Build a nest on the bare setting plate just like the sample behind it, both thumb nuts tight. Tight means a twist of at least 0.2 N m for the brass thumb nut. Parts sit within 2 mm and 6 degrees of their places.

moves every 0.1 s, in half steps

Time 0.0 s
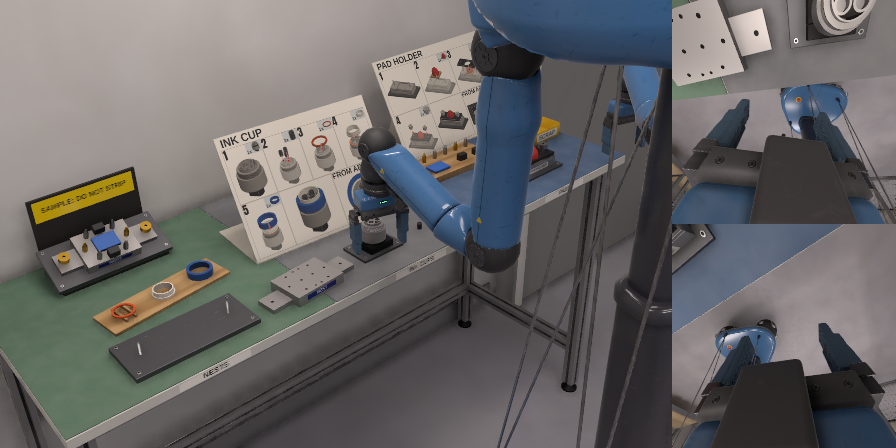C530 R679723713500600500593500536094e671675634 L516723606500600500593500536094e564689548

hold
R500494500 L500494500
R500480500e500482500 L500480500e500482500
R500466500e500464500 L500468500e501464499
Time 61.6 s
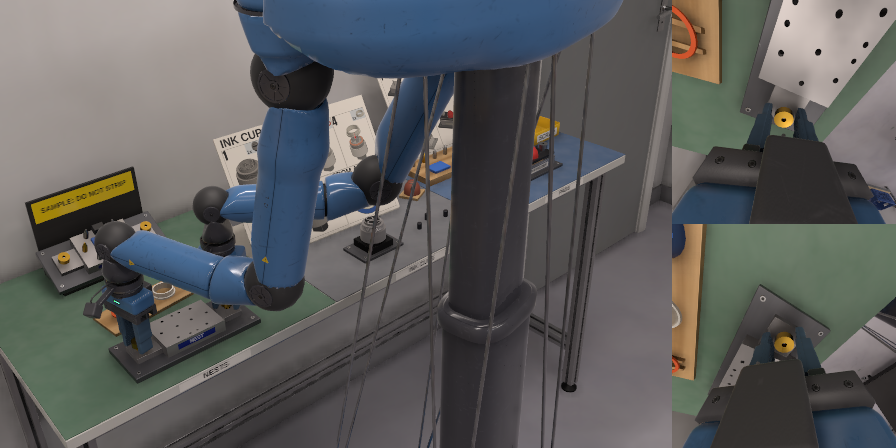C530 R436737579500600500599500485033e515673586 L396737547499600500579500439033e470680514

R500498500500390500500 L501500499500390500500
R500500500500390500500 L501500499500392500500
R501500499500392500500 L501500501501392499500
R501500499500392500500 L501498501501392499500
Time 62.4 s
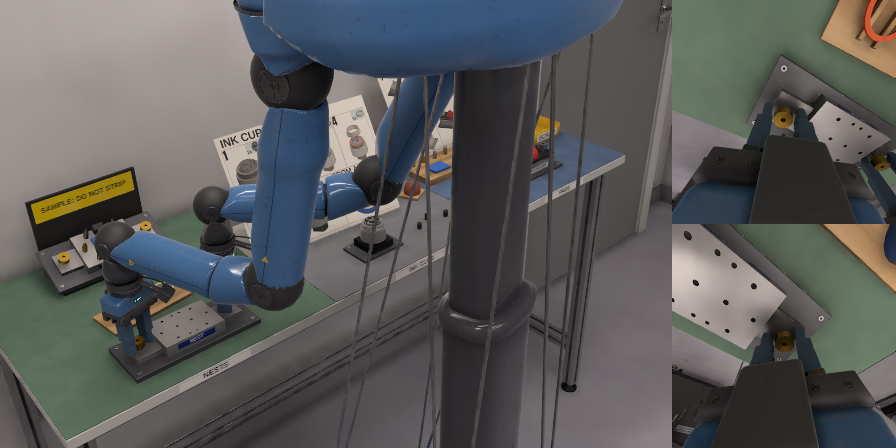C530 R436737578500600500494500600033e515673586 L397737547500600500544500590033e469680514

R501500501500390500500 L500500500500390500500
R501500501500390500500 L500498500500390500500
R500500500500392500500 L500498500501392501500
R500498500500392500500 L500500500501392501500
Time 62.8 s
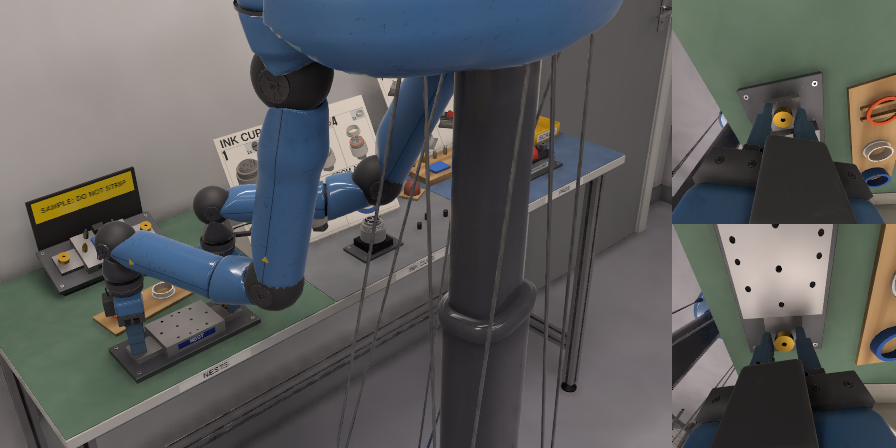C530 R436737579500600500422500562033e515673586 L397737547499600500463500593033e469680514

R500498500500392500500 L501500499501392499500
R500500500500390500500 L501498499501390499500
R500500500501390501500 L500500500500390500500
R500500500501390501500 L500500500500390500500
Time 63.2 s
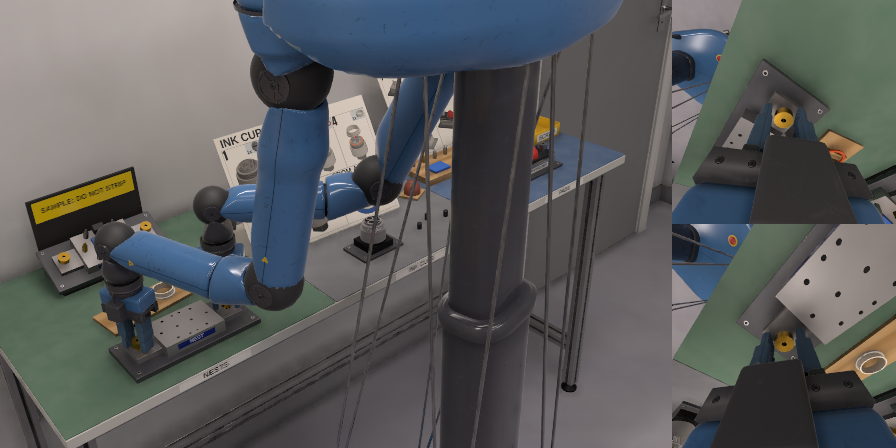C530 R436737579500600500401500483033e515673586 L397737547500600500406500534033e469680514

R501500499500392500500 L500498500500392500500
R501500499500392500500 L500498500500392500500
R500498500500392500500 L501500501500392500500
R500498500500390500500 L501500501500390500500
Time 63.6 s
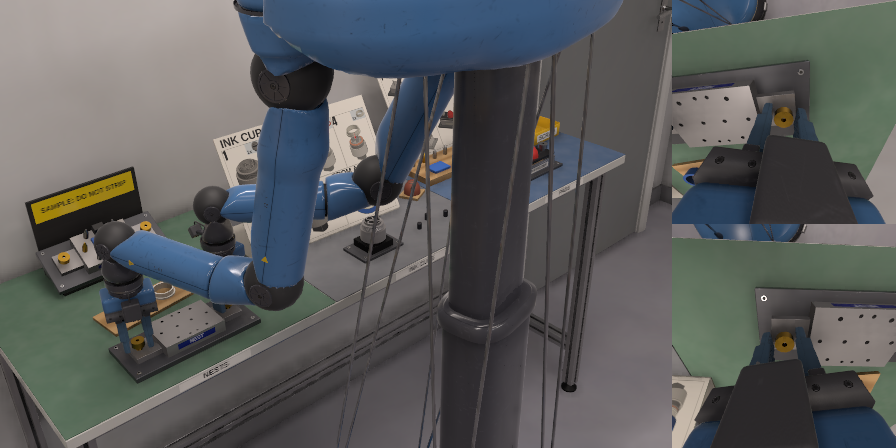C530 R436737578500600500446500416033e515673586 L397737547500600500411500454033e469680514

R500500500500396500500 L500500500500396500500
R500500500500430500500 L500500500500430500500
R500500500500468500500 L500500500500468500500
R500500500500490500500 L500498500500490500500
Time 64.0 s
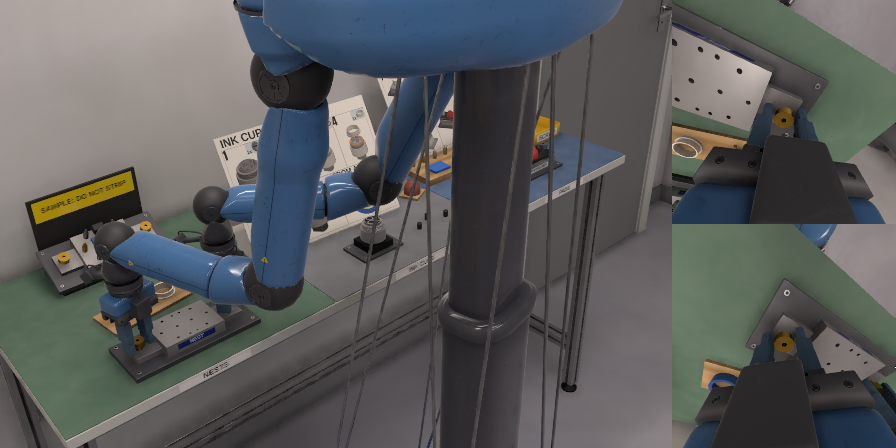C530 R436737578500600500487500401033e515673586 L397737547500600500440500420033e469680514

hold
hold
R500498500500500500467 L501500499500500500467
hold
L500500500
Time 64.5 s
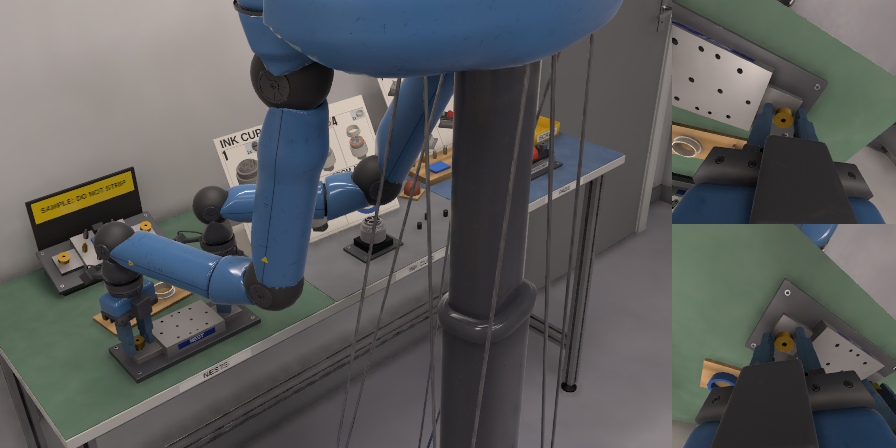C530 R436737578500600500488500401033e515673586 L397737547500600500440500420033e469680514

hold
hold
hold
hold
hold
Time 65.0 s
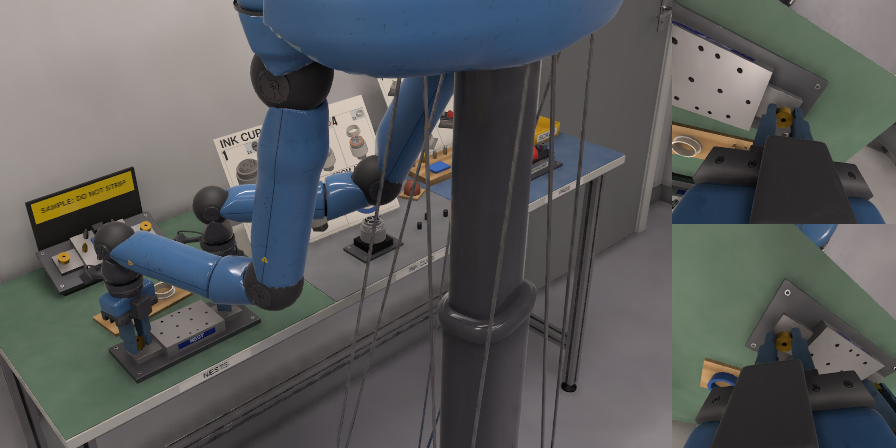C530 R436737578500600500488500401023e515673586 L397737547500600500440500420023e469680514

R500500500500546500500 L500500500500546500500
R500500500500594500500 L500500500500594500500
R500500500500608500500 L500500500500608500500
R500500500500608500500 L500500500500608500500
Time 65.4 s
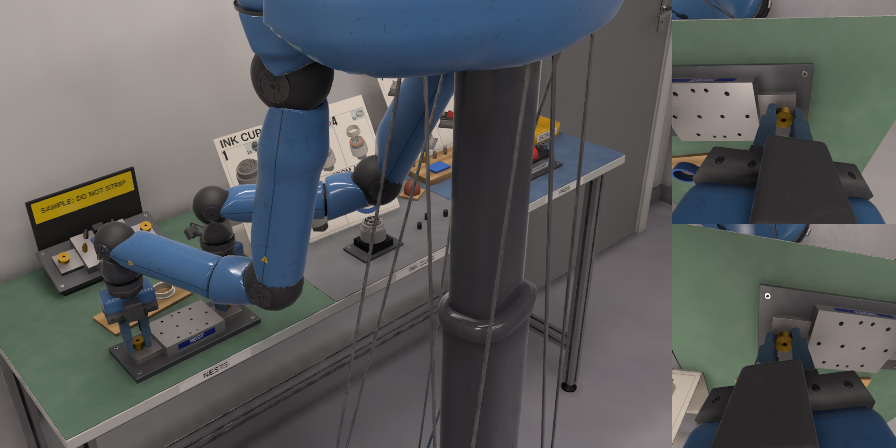C530 R436737579500600500437500422023e515673586 L397737547500600500407500464023e469680514

R501500499500608500500 L500500500500608500500
R501500499500610500500 L500500500500610500500
R500500500500610500500 L500498500500610500500
R500500500500610500500 L500498500500610500500
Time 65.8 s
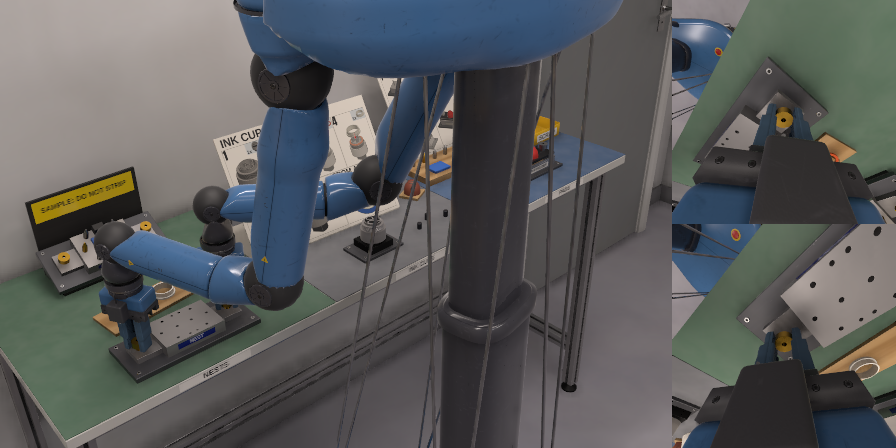C530 R436737579500600500400500495023e515673586 L397737547500600500411500545023e469680514

R500500500500608500500 L500498500500608500500
R500500500500608500500 L500498500500608500500
R500500500500610500500 L500498500500610500500
R500500500500610500500 L500498500500610500500
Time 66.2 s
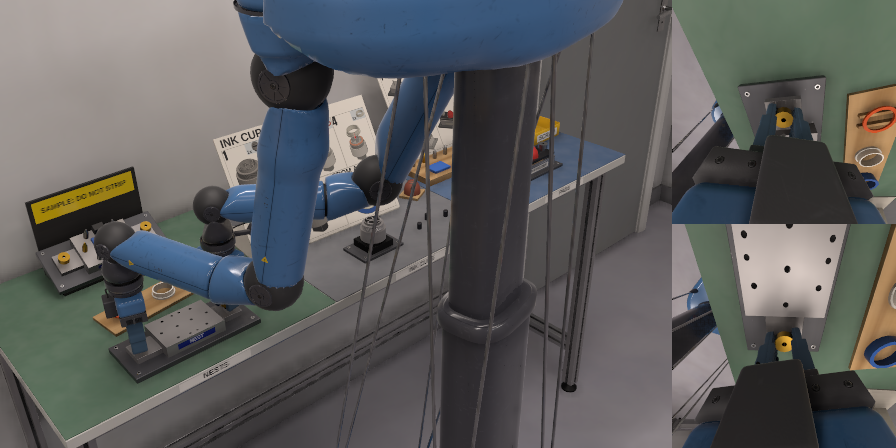C530 R436737579500600500429500571023e515673586 L397737547500600500473500596023e469680514

R500498500500610500500 L500498500500610500500
R500498500500610500500 L500498500500608500500
R500498500500608500500 L500498500500608500500
R500498500500608500500 L500498500500610500500
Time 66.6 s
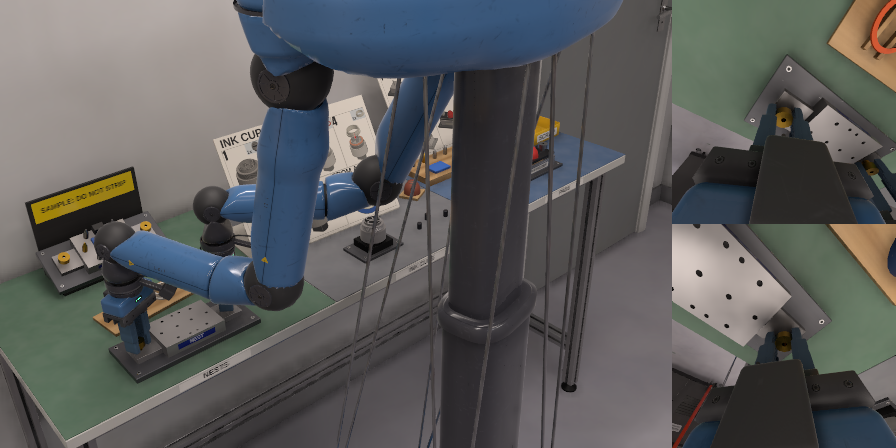C530 R436737578500600500505500600023e515673586 L397737547500600500553500585023e469680514

R500498500500610500500 L500498500500610500500
R500498500500610500500 L500498500500608500500
R500498500500610500500 L500498500500610500500
R500498500500608500500 L500498500500610500500
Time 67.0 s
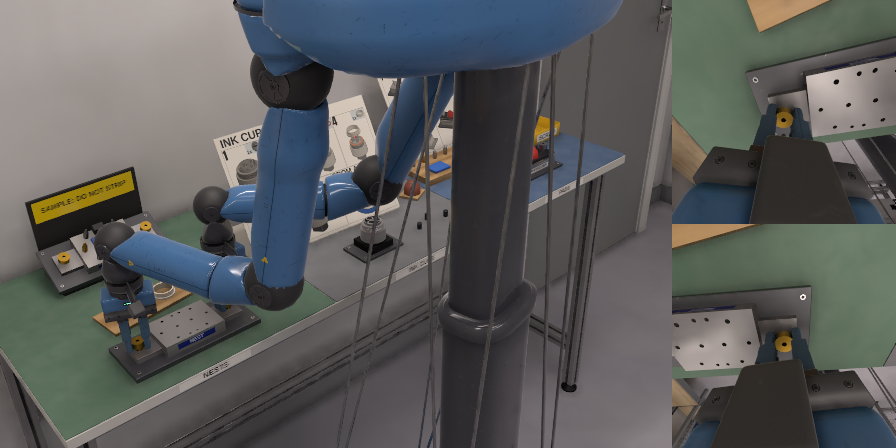C530 R436737578500600500578500563023e515673586 L397737547500600500599500517023e469680514

R500498500500608500500 L500498500500608500500
R500498500500610500500 L500498500500608500500
R500498500500610500500 L500498500500610500500
R500498500500608500500 L500498500500610500500
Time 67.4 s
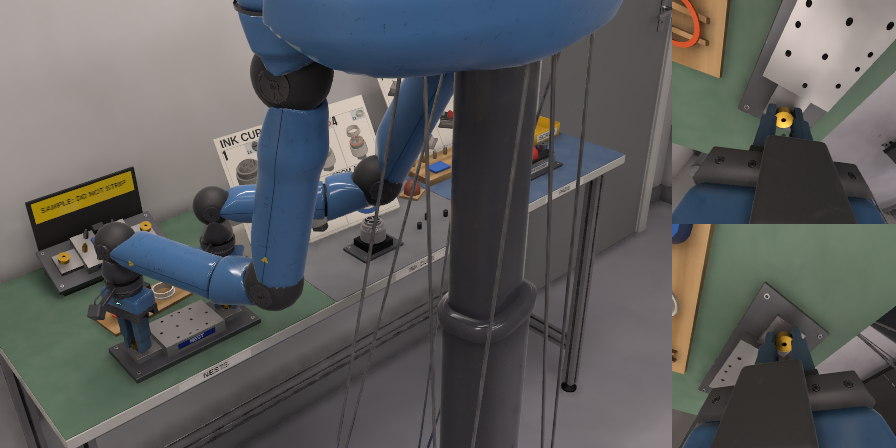C530 R436737578500600500600500495023e515673586 L397737547500600500585500447023e469680514

R501498501500608500500 L500498500500608500500
R501498501500604500500 L500498500500602500500
R501498501500570500500 L500498500500570500500
R501498501500534500510 L500498500500534500510
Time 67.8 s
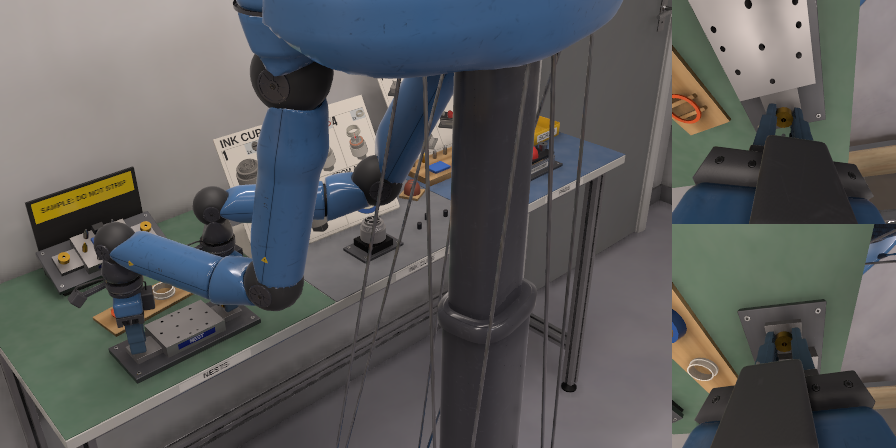C530 R436737578500600500565500424023e515673586 L397737547500600500520500402023e469680514

L500498500500512500500
hold
hold
R501500499500500500500
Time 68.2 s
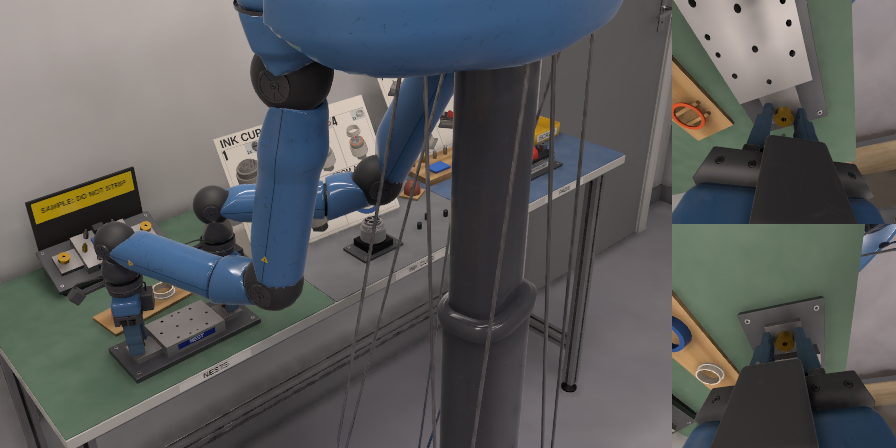C530 R436737579500600500561500421033e515673586 L396737547500600500514500401033e469680514

hold
hold
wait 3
L503498500
hold
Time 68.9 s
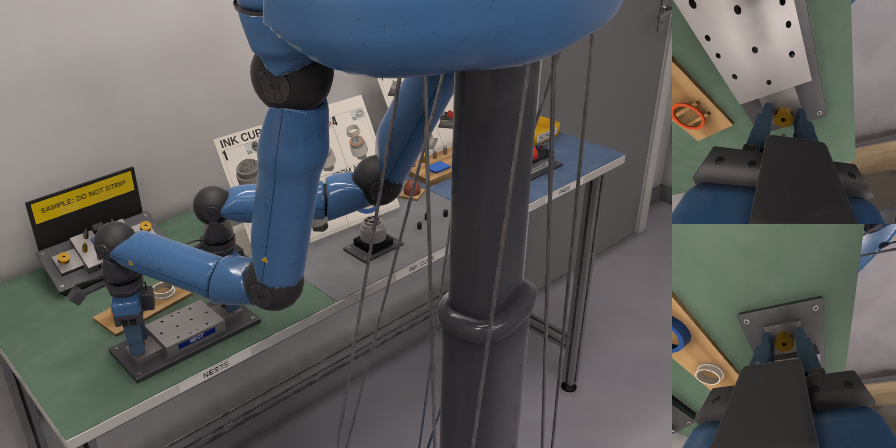C530 R436737578500600500561500421033e515673586 L397737547500600500515500401033e469680514

hold
hold
R500500500500454500500 L500500500500454500500
R500500500500406500500 L500500500500408500500
R500498500500392500500 L500500500500392500500
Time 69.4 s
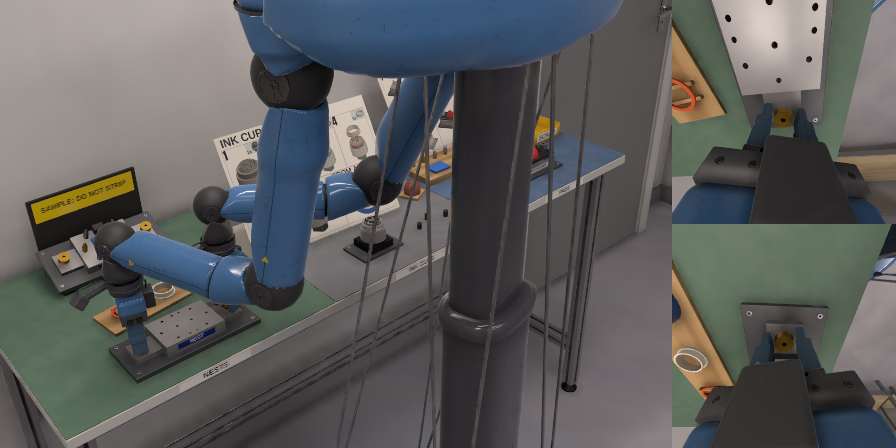C530 R436737578500600500585500447033e515673586 L397737547500600500547500412033e469680514

R500498500500392500500 L501498501500392500500
R500500500500392500500 L501498501500392500500
R500500500500390500500 L501500499500390500500
R500500500500390500500 L501500499500390500500
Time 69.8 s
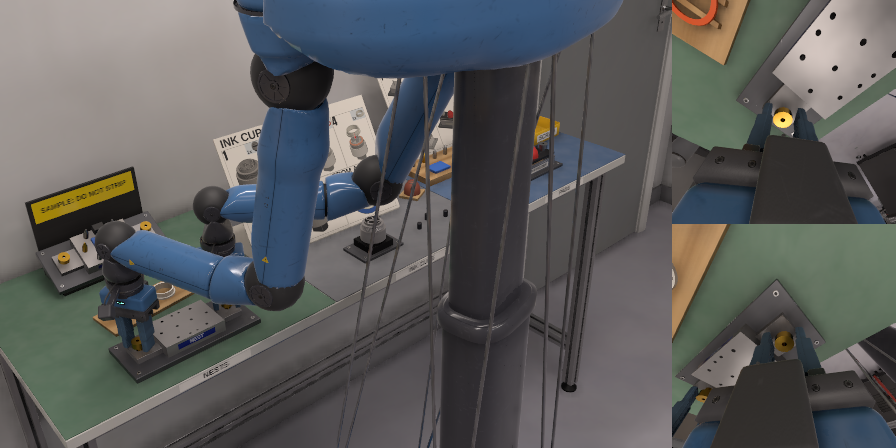C530 R436737578500600500596500527033e515673586 L397737547500600500597500476033e470680514

R500500500500390500500 L500500500500390500500
R501500501500392500500 L500500500500390500500
R501498501500392500500 L500498500500392500500
R501498499500390500500 L500498500500392500500
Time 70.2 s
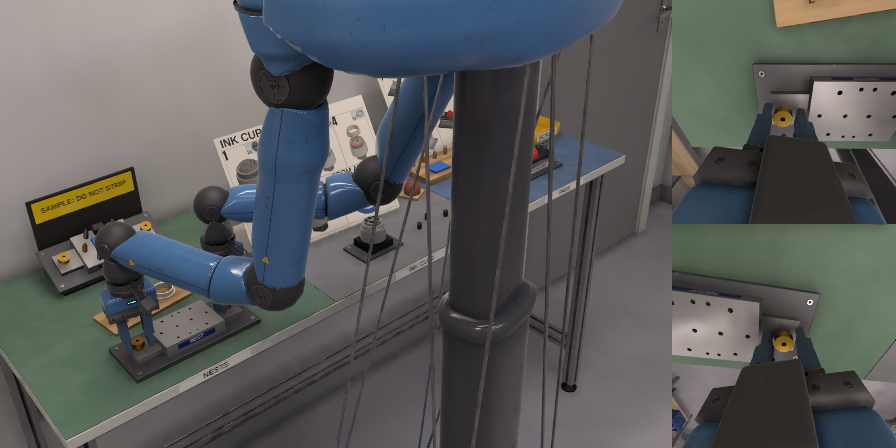C530 R436737579500600500554500584033e515673586 L397737547500600500588500547033e470680514

R501500499500390500500 L500500500500390500500
R500500500500392500500 L500500500500390500500
R500500500500392500500 L500500500500392500500
R500500500500390500500 L500500500501392501500
